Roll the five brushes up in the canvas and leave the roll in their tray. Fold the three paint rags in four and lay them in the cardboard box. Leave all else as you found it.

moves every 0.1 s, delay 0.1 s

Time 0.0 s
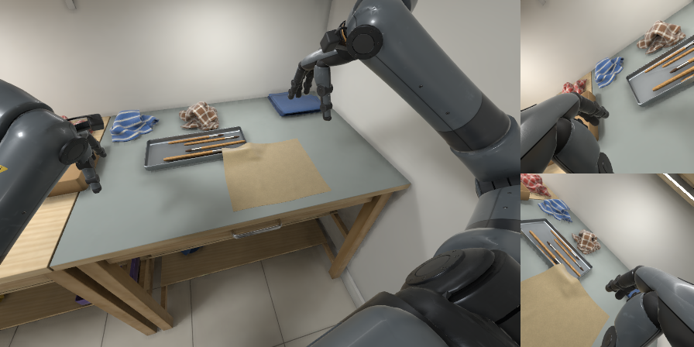C544 R529559368501600501452500588096t517487622i529606624m506607625r482607621e601563306 L408582338500600500546500411096t517513622i529394623m506393625r482393621e393585247 E472544

hold
E510499
E533495
E567490
E599486
E621483
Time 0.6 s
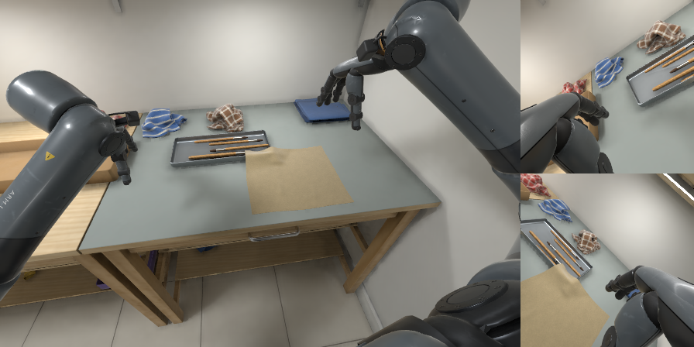C543 R552560361501600500467500595096t517487622i529606624m506607625r482607621e613564288 L427582351500600500530500405096t517513622i529394623m506393625r482393621e397586264 E482543

E628482
E618483
E593486
E557492
hold
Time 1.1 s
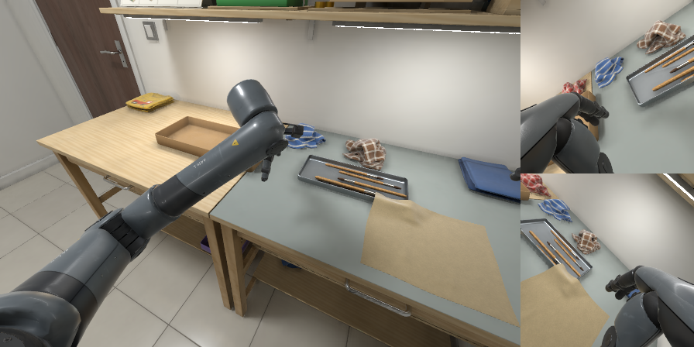C538 R618562307501600500527500596096t517487622i529606624m506607625r482607621e626566212 L510584370500600500471500404096t517513622i529394623m506393625r482393621e436588315 E517538

hold
hold
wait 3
E498501
E481517
E452543
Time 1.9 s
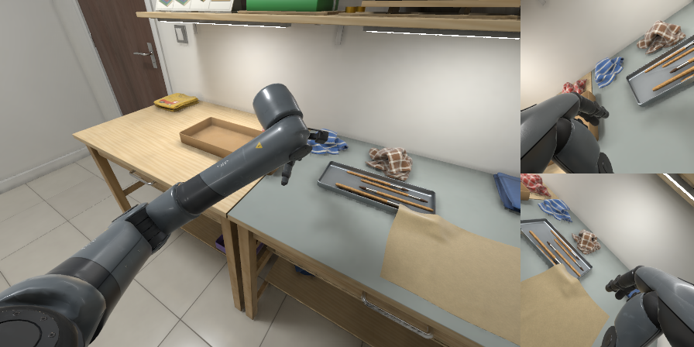C537 R623562299501600500533500595096t517487622i529606624m506607625r482607621e625566205 L519584369500600500465500406096t517513622i529394623m506393625r482393621e441588319 E520537

E420572
E400591
E400591
E420573
hold
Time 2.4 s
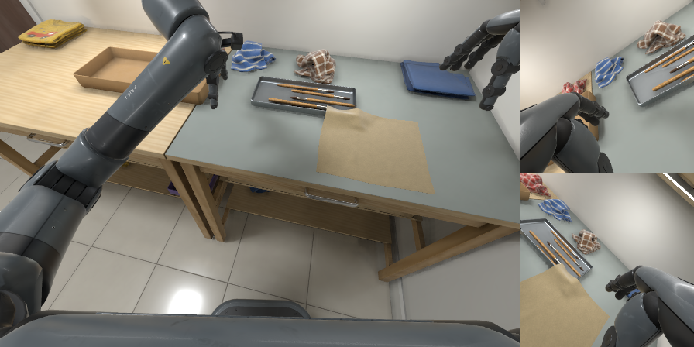C557 R587555345501600500495500600096t517487622i529606624m506607625r482607621e625559258 L464577370500600500503500400096t517513622i529394623m506393625r482393621e411581294 E498557

hold
hold
hold
hold
hold
hold
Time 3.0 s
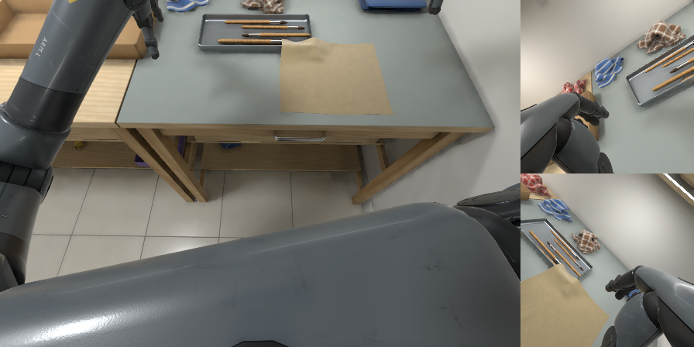C566 R567552360501600500478500598096t517487622i529606624m506607625r482607621e619556281 L442575365500600500519500402096t517513622i529394623m506393625r482393621e402578282 E489566

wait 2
Re500499498 Le500498498
R500501500e500498497 L500501500e499496496
Re500497496 Le499494495
Re500496496 Le499494495
Re501494495 Le499493494
Re500494494 Le499491493
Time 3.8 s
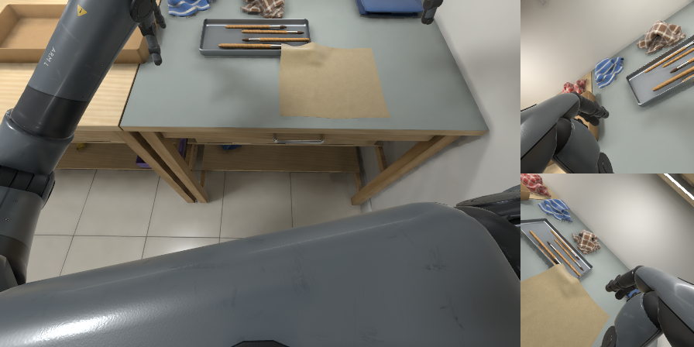C566 R567557360501600500478500598096t517487622i529606623m506607625r482607621e619559279 L442579365500600500519500402096t517513622i529394623m506393625r482393621e402580280 E489566

Re500493493 Le499490493
Re500491492 Le499489492
Re500490492 Le499488492
Re500490492 Le499487491
Re500490491 Le499487492
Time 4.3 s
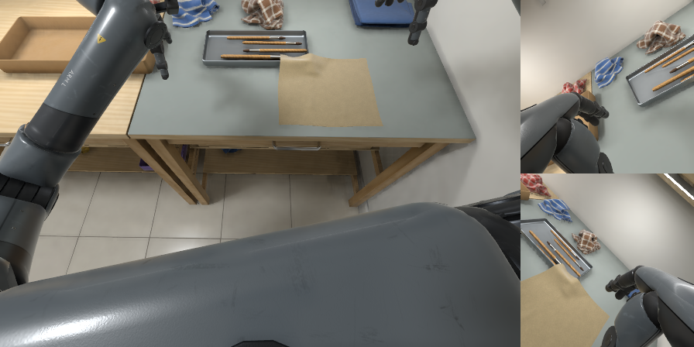C566 R567567360501600500478500598096t517487622i529606623m506607625r482607621e619565276 L442589365500600500519500402096t517513622i529394623m506393625r482393621e401585276 E489566

Re500489491 Le499487492
Re500489492 Le500487492
Re500488492 Le500487492
Re500488492 Le500487493
Re499488492 Le500487493
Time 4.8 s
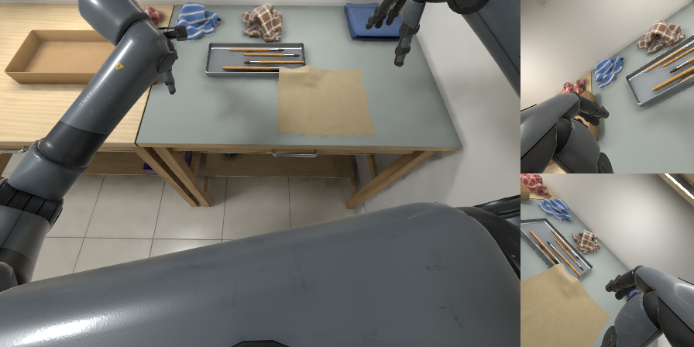C566 R567578360501600500479500598096t517487622i529606623m506607625r482607621e619570271 L442600365500600500519500402096t517513622i529394623m506393625r482393621e401588272 E489566

Re499488492 Le501486493
Re499487492 L500499500e501485493
Re499488493 Le501487494
Re500490495 Le501490495
R500499500e500493496 Le500493497
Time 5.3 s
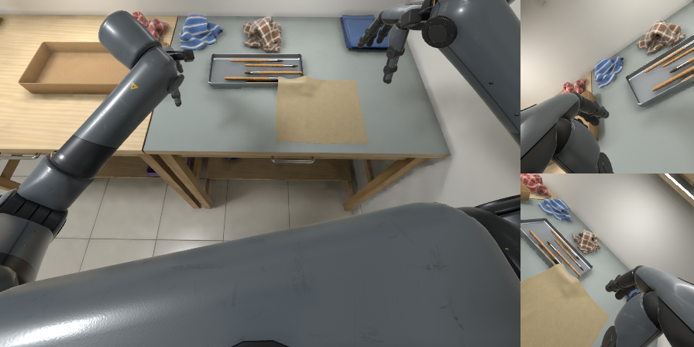C566 R567588360501600500478500598096t517487622i529606623m506607625r482607621e618574267 L442611365500600500519500402096t517513622i529394623m506393625r482393621e401592269 E489566

Re500494497 Le500494498
L500499500
hold
hold
hold
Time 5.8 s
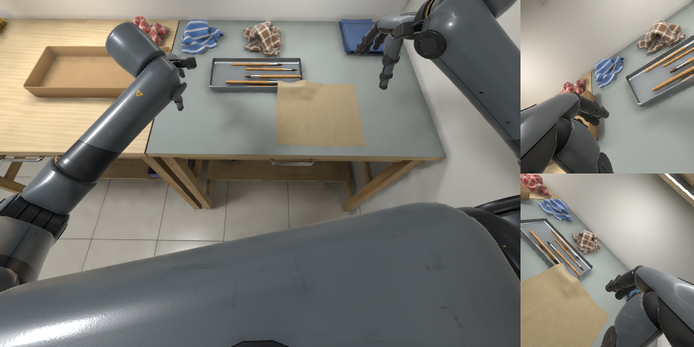C566 R567592360501600500478500598096t517487622i529606623m506607625r482607621e618575266 L442614365500600500519500402096t517513622i529394623m506393625r482393621e401593268 E489566

hold
hold
Re492513502
R500499500e483529505
Re477535507
Re474535509
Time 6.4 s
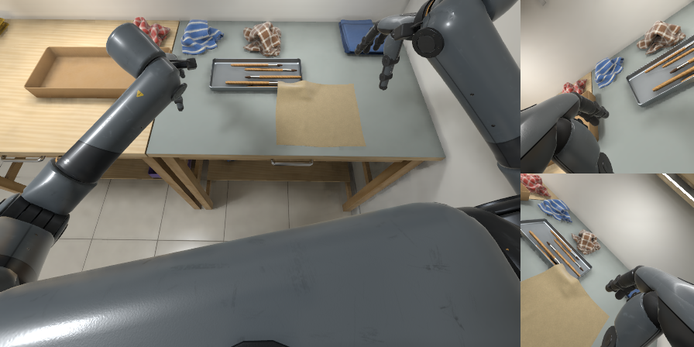C566 R567592360501600500478500598096t517487622i529606623m506607625r482607621e615581267 L442615365500600500519500402096t517513622i529394623m506393625r482393621e401593267 E489566

Re472533510
Re470530510
Re468528510
Re467525511
Re474518509
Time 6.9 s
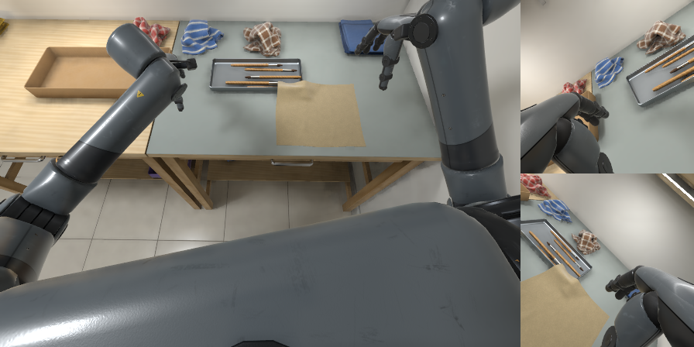C566 R567592360500600501479500598096t517487622i529606623m506607625r482607621e599599272 L442615365500600500519500402096t517513622i529394623m506393625r482393621e402593267 E489566

hold
hold
R500501499 L503500498m500501500r500501500
R497508497t500503501i500499501m500499500r500498500 L514502492t500497501i500501501r500502500
R494516494t500510503i500495502m500497501r500496500 L527504486t500490503i500505502m500503501r500504500
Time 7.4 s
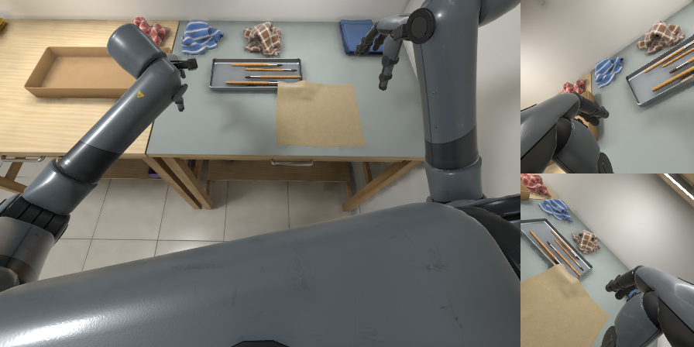C566 R567593360501600500479500598096t517487622i529606624m506607625r482607621e593603274 L443615364500600500519500402096t517513622i529394624m506393625r482394621e402593267 E489566

R492519492t500503501i500497501m500496500 L533504483t500497501i500503501m500504500
R491519491t500509502i499491502m500496500r500496500 L535505482t500491502i499509502m500504500r500504500
R491519491t500499500i500498500m500500499r500498500 L534505483t500501500i500502500m500500499r500502500
R492519492t500501500i500498500m500496500r500496500 L534505483t500499500i500502500m500504500r500504500
R492519492t500504501i500499500m500498500 L534505483t500495501i500501500m500503500
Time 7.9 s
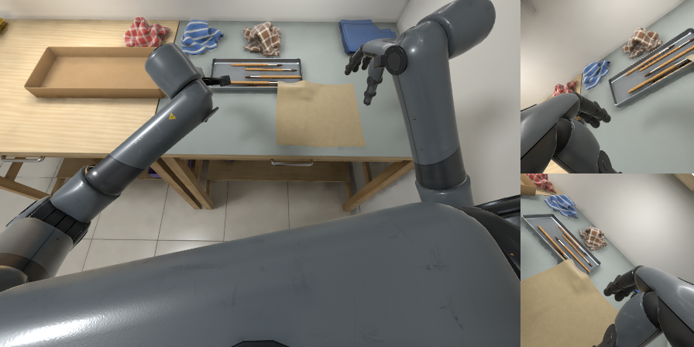C566 R563603356501600500479500598089t517495624i528598625m506603624r483601621e592606266 L461617356500600501519501402089t517505624i528402625m506397624r483399621e408598267 E489566

R492519492t500500499i500499499m500498500r500498500 L534505483t500500499i500501499m500502500r500502500
R492520491t500500499i500501500r500497500 L534504483t500500499i500499500r500503500
R492520491t500508501i500496501m500496500r500496500 L534505483t500492501i500504501m500504500r500504500e515505505
R491520491t500500499i500498500m500498500r500498500 L535506483t500499500i500502500m500502500r500502500
R490520492t500503499i500497499m500495500r500496500 L535506483t500497499i500503499m500505500r500504500
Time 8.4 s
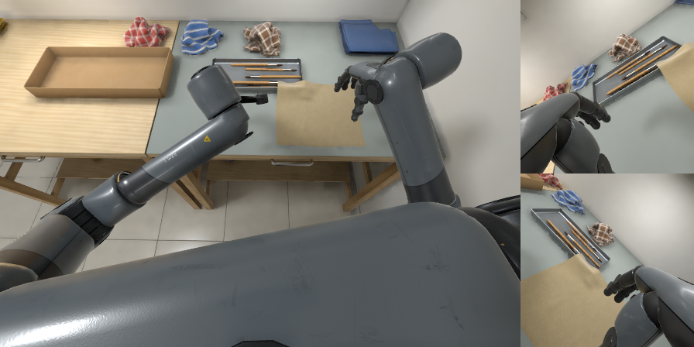C566 R558613352501600500479500598080t517500625i528596626m506598625r483596621e590609256 L479620346500600501519501402080t517499625i528404626m506402625r483404621e416601269 E489566

R491519492t500500499i500499499m500495500 L534505483t500501499i500501499m500505500
R492519492t500504500i500496500m500495500r500495500 L532504483t500498499i500504499m500505500r500505500
R493519492i500495500m500495500 L532505483t500498500i500502500m500501500
R493518493t500510500i500495500m500498500 L531505484t500487501i499507501m500503500
R496511496t500501500i500499500m500498500 L520503490t500499500i500502500
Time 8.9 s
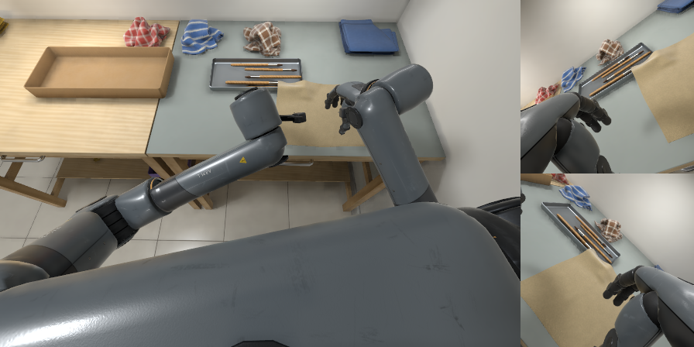C566 R554624347501600500479500598071t517503624i528590625m506592625r483591621e588610248 L497623337500600501519500402073t517497624i528408625m506407625r483409621e427605271 E489566

Lt500494500i500505500
Lt500505499i500499499
Li500498500
hold
hold
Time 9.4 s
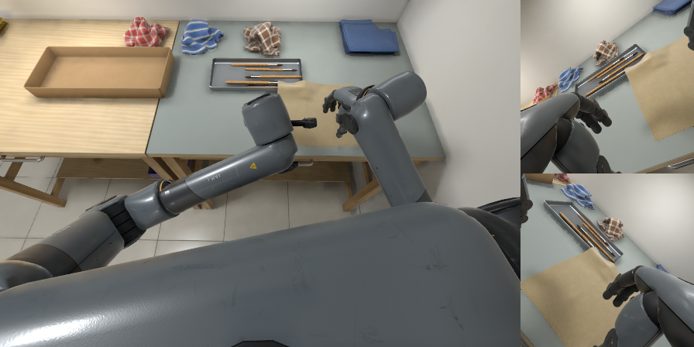C566 R553626347501600500478500598070t517504624i528590625m506591625r484590621e588610246 L501623335500600500519500402069t517496623i527410625m506410625r484410621e431605271 E489566

B504500500
B517500500
R499501501 B533500500
B544500500
B545500501
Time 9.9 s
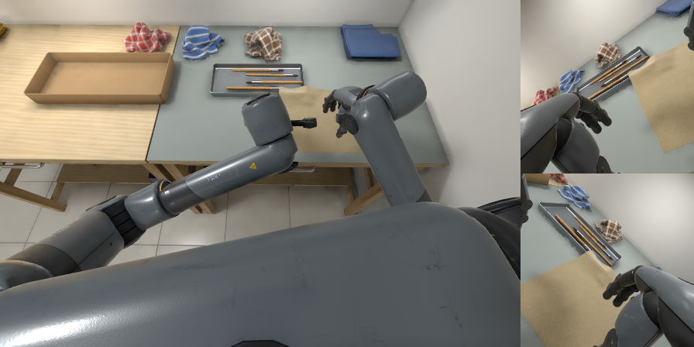C566 R553625347501600501478499598070t517504624i528590625m506590625r484590621e588611245 L500623336500600501519501402070t517496623i528410625m506410625r484410621e431605270 E489566

B538500501
B522500500
B509500495
B506500481
R502498497 B512500462
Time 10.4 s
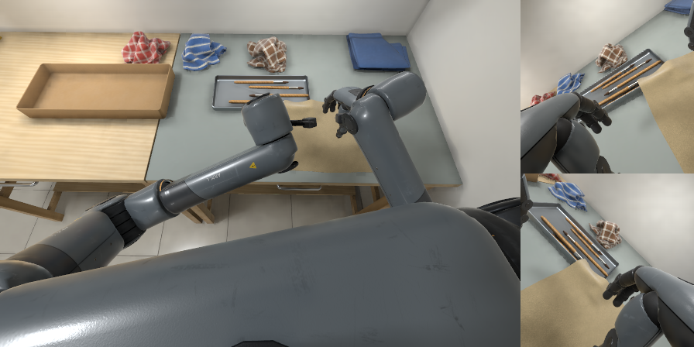C566 R553626347501600500478500598070t517504624i528590625m506590625r484590621e588611246 L500623336500600500519500402070t517496623i528410625m506410625r484410621e430605271 E489566

L501501503 B518499446
B521499440
B519499444
L501499498 B515499457
B509500475
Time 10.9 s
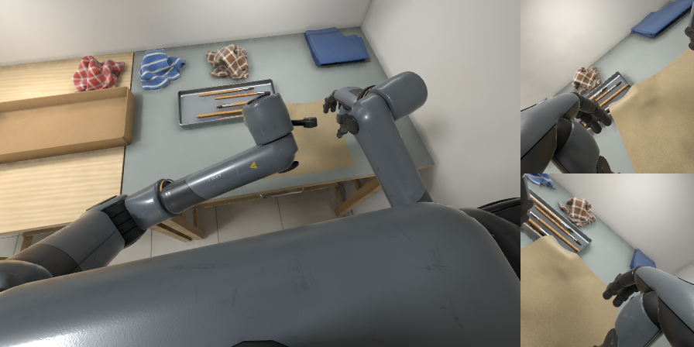C566 R553626346501600500478500598070t517504624i528590625m506590625r484590621e587610245 L501624335500600500519500402070t517496623i528410625m506410625r484410621e430605268 E489566

L499499498
R498500500
R498500500 L498500499
hold
hold
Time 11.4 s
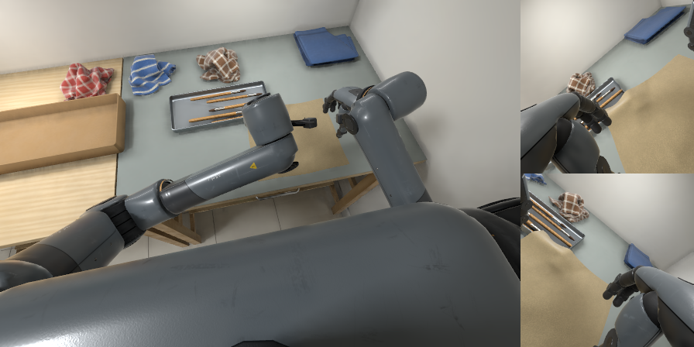C566 R553626347501600500478500598070t517504624i528590625m506590625r484590621e588610246 L501623335500600500519500402070t517496623i528410625m506410625r484410621e431605271 E489566

hold
E502498
E515485
E535465
E548452
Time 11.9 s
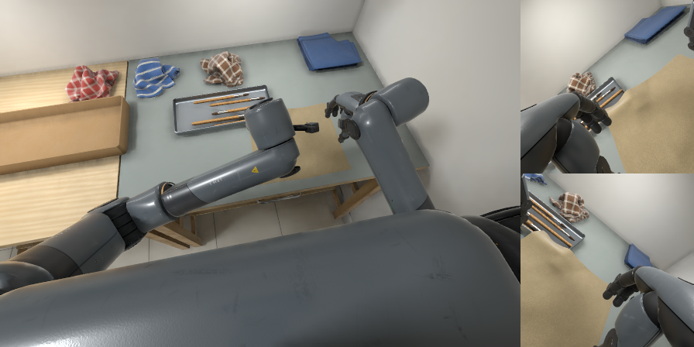C564 R556626344501600500481500598070t517504624i528590625m506590625r484590621e588611243 L504624335500600500516500401070t517496623i528410625m506410625r484410621e432606272 E490564

E542458
hold
hold
hold
hold
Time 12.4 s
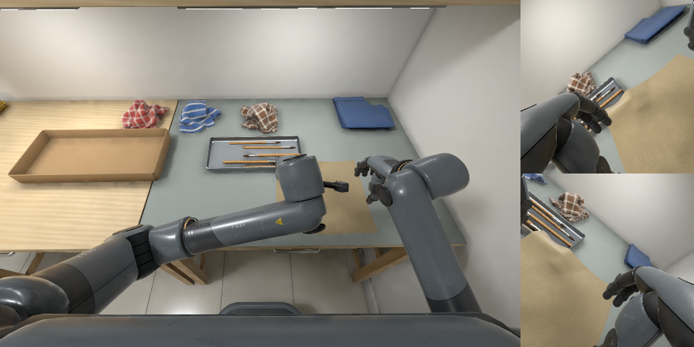C555 R574629331501600500498500600070t517504624i528590625m506590625r484590621e588614225 L520627330500600500499500400070t517496623i528410625m506410625r484410621e439609280 E500555

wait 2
R502512500 L501512499
R503525500 L503525498
R504532499 L504533498
R504531499 L505533498
R503531499 L505532498
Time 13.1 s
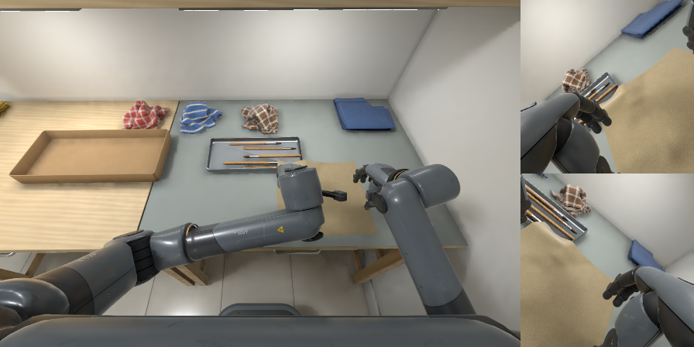C554 R575638330501600500498500600070t517504624i528590625m506590625r484590621e587614221 L522636329500600500499500400070t517496623i528410625m506410625r484410621e438610278 E500554

R503529499 L504530498e499502496
R503522499 L502522499
R501513500 L500513500
R500508500 L500508499
R500507499 L500507500
